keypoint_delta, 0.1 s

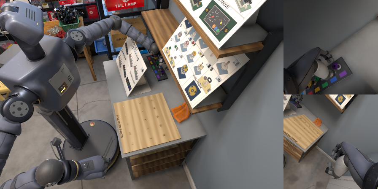R -177 730 164, 0 100 1, 93 0 38, 11, tips 17 28 107, 17 66 108, 6 43 74, -10 40 66, -21 39 60. L 163 988 957, -13 99 -4, -96 -13 -26, 31, tips 15 -24 124, 24 -70 126, 6 -70 126, -10 -40 66, -21 -39 60. Base. Camera 1082, -1 81 58, 100 1 0

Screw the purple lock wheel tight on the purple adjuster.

R500500500495500499504500502t500500500i500500500m500500499r500500500l500500499 L500500502505500494494500499t500500500i500500500m500499500l500500500 B500500500
